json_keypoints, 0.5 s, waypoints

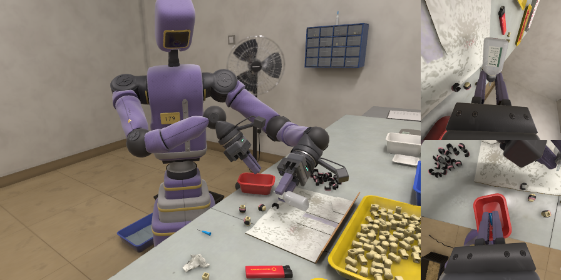R 353 206 818, 27 57 -77, 89 -46 -4, 6. L 502 228 817, 55 -67 -50, 29 -41 87, 16. Camera 1081 12 1139, -95 9 -30, 11 99 -4
{"right": {"points": [320.8, 136.7, 910.6, 341.6, 211.5, 818.2, 364.2, 199.7, 817.3]}, "left": {"points": [435.3, 308.2, 876.4, 506.9, 220.5, 832.5, 496.5, 235.3, 801.0]}}

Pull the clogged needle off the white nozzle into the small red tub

{"right": {"points": [315.9, 140.2, 911.4, 339.1, 211.5, 817.2, 357.1, 202.7, 817.1]}, "left": {"points": [435.3, 308.0, 876.5, 504.5, 223.6, 825.6, 498.8, 231.8, 808.3]}}
